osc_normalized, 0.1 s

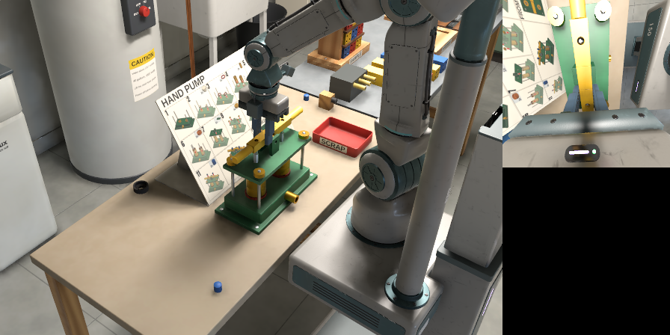R 375 46 203, 0 0 -100, -100 -4 0, 23. Base. Camera -292 920 965, 49 -62 -61, -78 -63 0

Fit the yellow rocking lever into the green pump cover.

[0.001, 0.001, -0.012, 0.000, 0.000, 0.000, 1.00, 0.000, 0.000, 0.000]
